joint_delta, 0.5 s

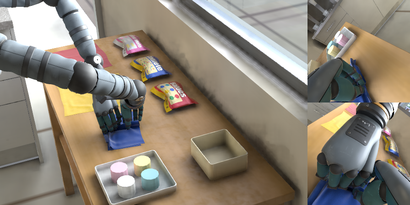R joints 69 28 -109 63 -47 35 106, 460 -60 19, -5 4 -100, 18 98 3, 3, tips 15 40 122, 21 57 124, 4 59 125, -13 56 122, -27 58 109. L joints 85 7 -143 78 9 13 60, 390 -47 15, 11 -5 -99, 18 98 -3, 0, tips 13 -41 125, 21 -54 124, 2 -49 126, -13 -47 122, -28 -49 109. Torso joints 809. Camera 110 -1394 940, 27 81 -52, 93 -35 -6

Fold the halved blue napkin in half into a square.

R483487509472506505482505t499495502i500502501m500500500r500500500l500499500 L488500501490499504497500t506466483i499513494m503511494r500499500l500500500
